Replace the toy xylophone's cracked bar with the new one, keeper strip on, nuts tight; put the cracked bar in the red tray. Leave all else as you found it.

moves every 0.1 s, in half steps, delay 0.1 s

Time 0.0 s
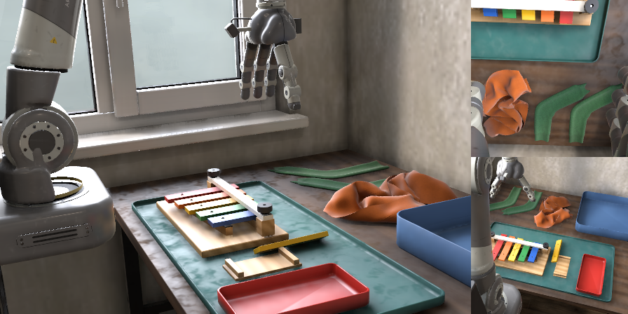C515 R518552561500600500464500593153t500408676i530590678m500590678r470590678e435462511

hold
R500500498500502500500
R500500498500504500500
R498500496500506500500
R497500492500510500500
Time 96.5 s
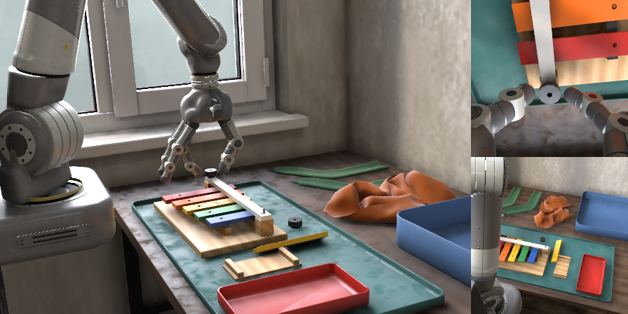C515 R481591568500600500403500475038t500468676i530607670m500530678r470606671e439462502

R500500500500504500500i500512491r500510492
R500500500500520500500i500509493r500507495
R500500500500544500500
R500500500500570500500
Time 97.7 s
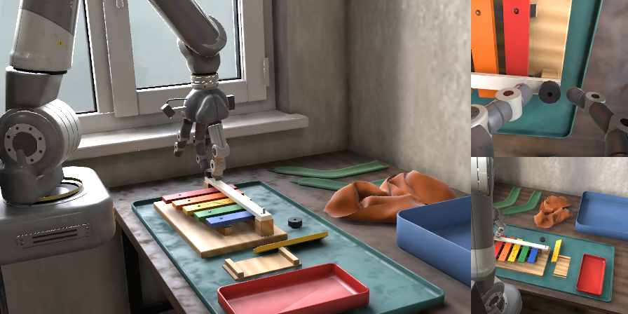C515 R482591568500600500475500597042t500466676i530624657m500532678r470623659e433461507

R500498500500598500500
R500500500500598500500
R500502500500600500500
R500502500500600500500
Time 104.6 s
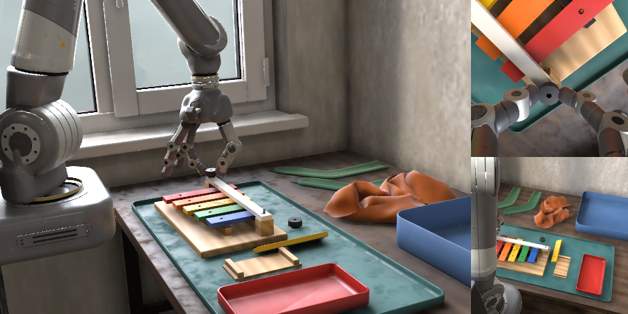C515 R481592568500600500402500518021t500476675i530595676m500520678r470594676e437462504

R500498500500436498500
R498498500500458498500
R500498500500482500500
R500498500
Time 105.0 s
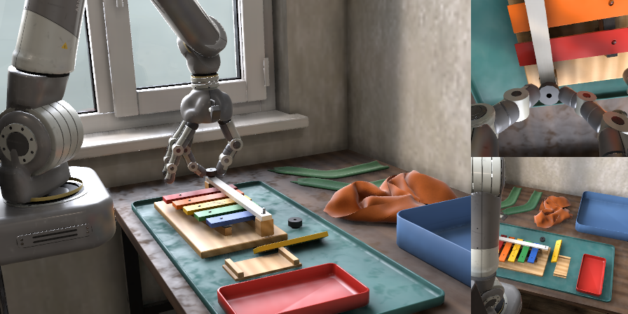C515 R481592568500600500403500475021t500476675i530595676m500520678r470594676e439462502

R500498500500500500500
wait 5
R500496500
hold
hold
Rt500515495m500477491
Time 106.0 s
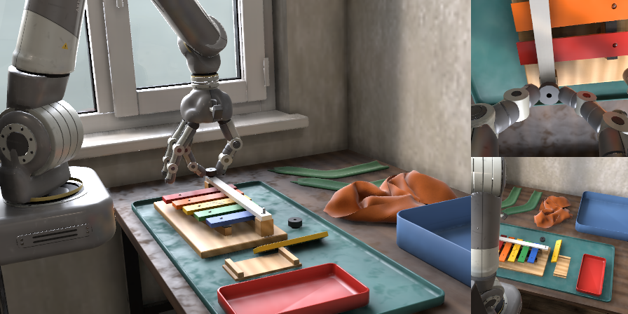C515 R481591568500600500403500475022t500476676i530595676m500521678r470594676e439462502

Rt500506498m500491497
Rt500499500m500501500
Rt500498500m500502500
Rt500497500m500503500
Rt500496500m500503500
Rt500492500i500513493m500508500r500513494
Rt500494500i500519489r500517491
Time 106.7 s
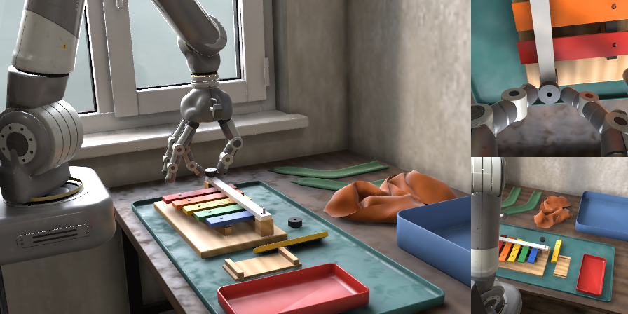C515 R481591568500600500403500475030t500472676i530595676m500525678r470595676e438462502

Ri500520488r500520488
Rt500498500i500517488r500517488
R500500500500502500500i500512491r500512491
R500500500500520500500i500508494r500509493
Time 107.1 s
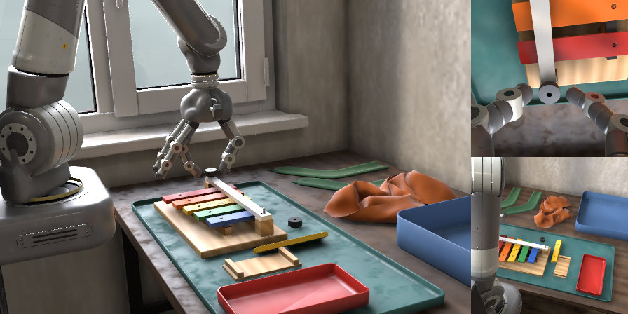C515 R481591568500600500403500475041t500467676i530616664m500531678r470615664e438462502

R500500500500542500500
R500500500500566500500i500501499
R500500498500588500500i500502498r500501499
R500500500500598500500
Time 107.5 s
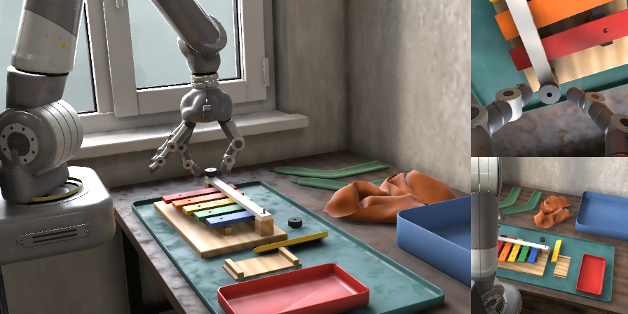C515 R481591568500600500401500515042t500467676i530623659m500531678r470624657e436461505

R500500500500600500500
R500500500500600500500
R500500500500600500500
R500500500500598500500
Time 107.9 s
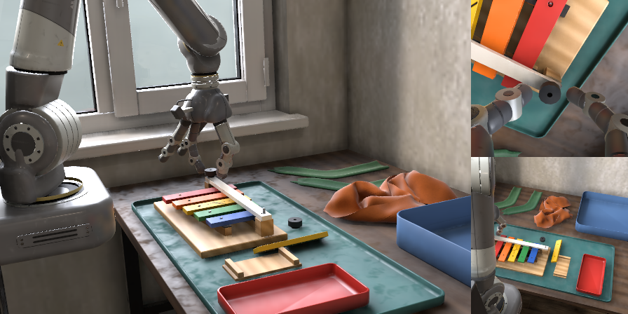C515 R481591568500600500440500580042t500467676i530623659m500531678r470624657e434461507

R500500500500598500500
R500500500500598500500
R500500500500598500500
R500500500500600500500
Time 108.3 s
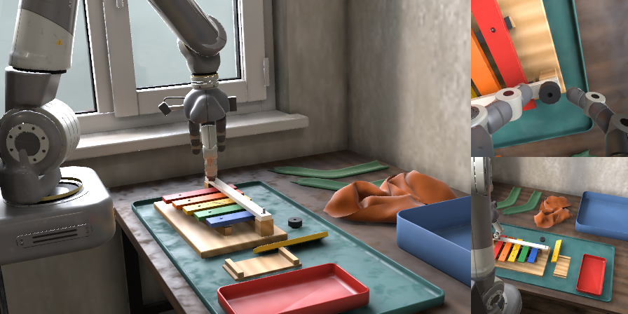C515 R482591568500600500511500599042t500467676i530623659m500531678r470625657e432461508

R498500500500600500500
R498498500500600500500
R500498500500600500500
R500500500502598500500
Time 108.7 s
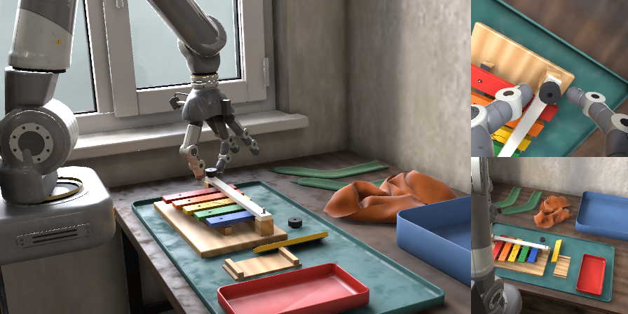C515 R481591568500600499578501563042t500467676i530623659m500531678r470625657e431461509

R500500498502598500500
R500500498500598500500
R500500500500594500500
R500500500500594500500
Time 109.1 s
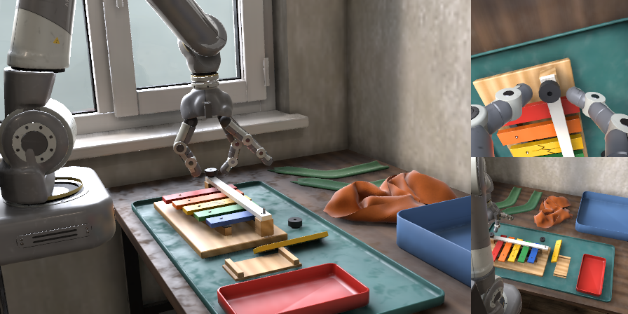C515 R481591567500600500600500502042t500467676i530623659m500531678r470625657e430461510

R500500500500594500500
R500500500500594500500
R500500500500594500500
R500500500500594500500
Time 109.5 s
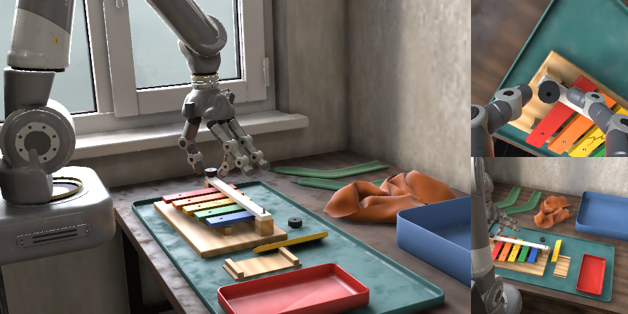C515 R481591567500600500570501428042t500467676i530623659m500531678r470625657e429461511

R500500500500594500500
R500500502500594500500
R500500500500594500500
R500500500500594500500
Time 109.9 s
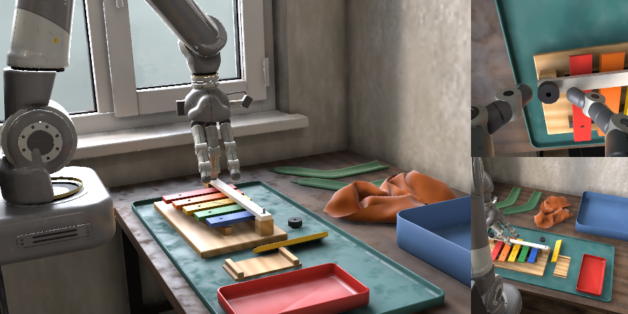C515 R481591568500600501504501400042t500467676i530623659m500531678r470625657e429461511

R500500500500596500500
R500500500498588500500
R500500500498568500500
R500500500500546500500
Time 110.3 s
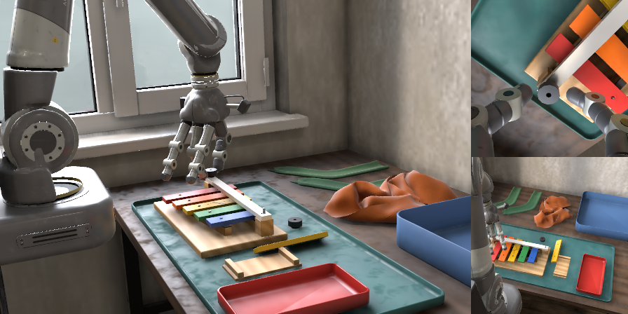C515 R481591568500600500440500420042t500467676i530623659m500531678r470625657e429461512

R500500500500522500500
hold
R500500500500500500500
R500500500
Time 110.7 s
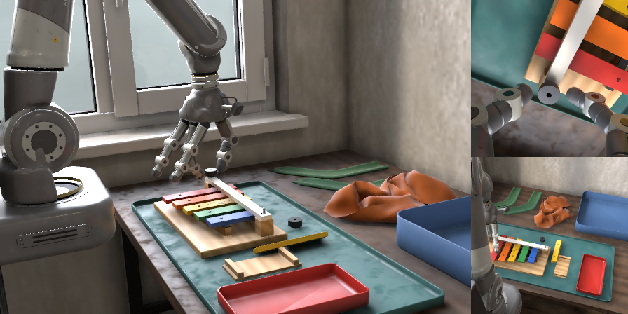C515 R481591568500600500428500430042t500467676i530623659m500531678r470625657e429461512

Rt500505500i500502498m500495500
hold
Rt500505500m500495500
Rt500505500m500495500
Rt500505500m500495500
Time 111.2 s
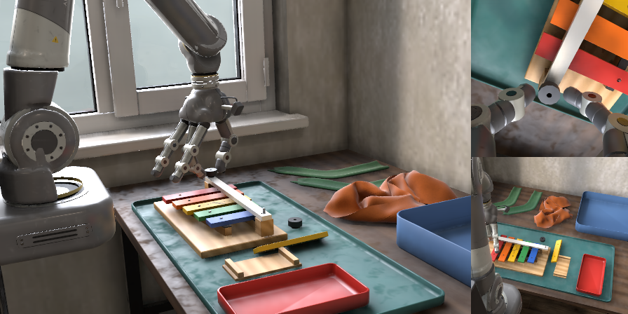C515 R481591568500600500428500430032t500471676i530622659m500526678r470625657e429461512

Rt500505500m500495500
Rt500505500m500495500
Rt500501500m500497499
Rt500508497i500500499m500486495r500496504
Rt500515494i500497503m500476490r500493506
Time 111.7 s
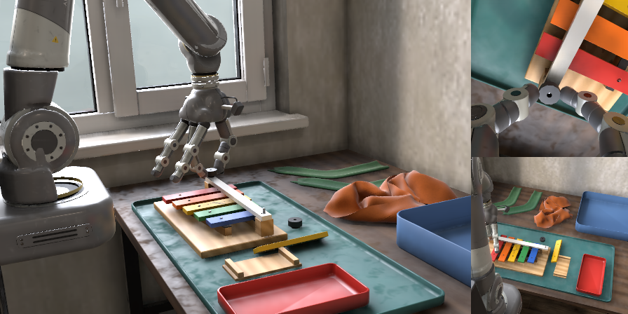C515 R481591568500600500428500430024t500475676i530622660m500522678r470624657e429461512

R500500500500492500500t500519492i500493505m500471487r500493506
R500500500500474500500i500493505r500492506e504500494
R500500500500452500500t500519493i500492506r500492506
R500498500500428500500i500492505r500492506
